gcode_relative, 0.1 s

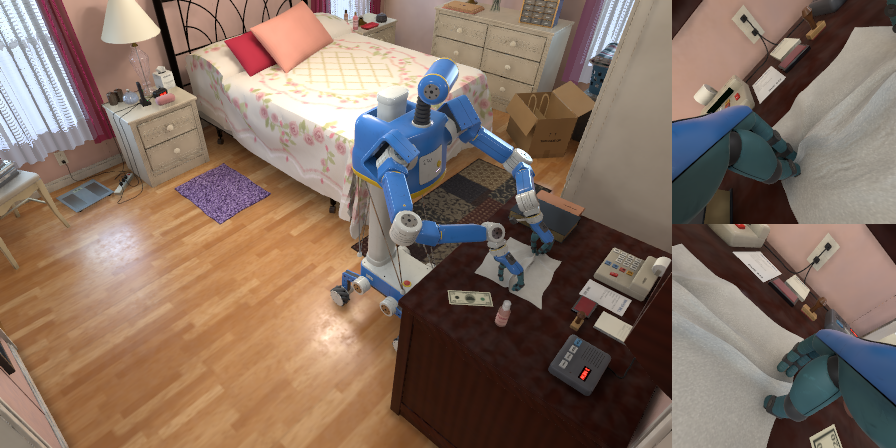R 633 -162 846, 0 0 -100, 100 -1 0, 39, tips 15 23 124, 21 76 125, 4 80 125. L 635 65 846, 0 0 -100, -100 0 0, 0, tips 15 -36 126, 22 -50 126, 4 -50 126. Base. Camera 1011 -1387 2121, -55 51 -66, 69 72 -2

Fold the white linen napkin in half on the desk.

T1 G91 G1 X4.8 Y0.4 Z2.1 A0.0 B0.1 C2.0 S46.6
T1 M100 (thumb) -0.1 -2.0 0.1
